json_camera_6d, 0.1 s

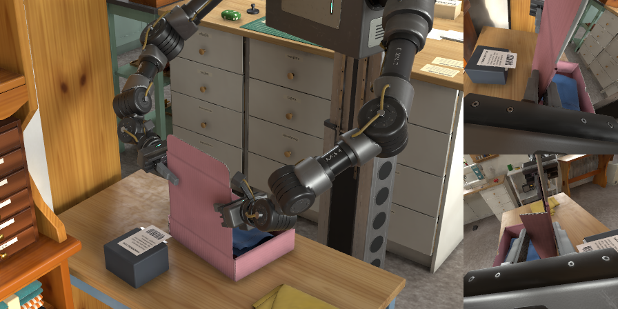R -126 55 1813, 64 57 -51, -75 32 -58, 41. L -24 123 1693, -56 -2 83, 80 -30 53, 9. Base. Camera 1109, 0 -88 -47
{"right": {"position": [-0.126, 0.055, 1.813], "rotation": [0.161, -0.758, -0.632, -0.748, 0.324, -0.579], "gripper": 0.041}, "left": {"position": [-0.024, 0.123, 1.693], "rotation": [-0.236, -0.954, -0.183, 0.796, -0.298, 0.526], "gripper": 0.009}, "base": [0.000, 0.000, 0.000]}

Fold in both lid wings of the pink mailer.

{"right": {"position": [-0.128, 0.057, 1.810], "rotation": [0.164, -0.759, -0.630, -0.736, 0.331, -0.590], "gripper": 0.001}, "left": {"position": [-0.024, 0.123, 1.694], "rotation": [-0.235, -0.955, -0.181, 0.799, -0.296, 0.523], "gripper": 0.000}, "base": [0.000, 0.000, 0.000]}
